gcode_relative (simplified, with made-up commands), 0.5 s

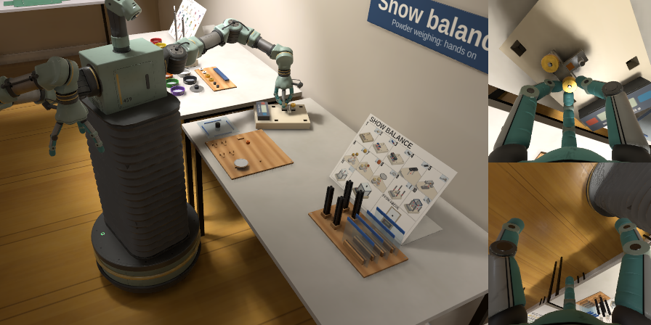R 339 -328 305, 0 0 -100, 0 100 0, 142, tips 0 -82 147, 71 41 147, -71 41 147. L 218 717 66, 7 1 -100, 70 -72 4, 18, tips 0 19 147, 9 -14 145, -12 -9 145. Base. Camera 1520 -663 1029, -62 54 -58, 64 77 2

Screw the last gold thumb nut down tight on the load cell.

T1 G91 G1 X0.3 Y0.7 Z0.1
T2 G91 G1 X0.8 Y1.1 Z-0.3 A3.7 B2.7 C-52.8 S3.2
T2 M100 (middle) 0.1 1.4 -0.2
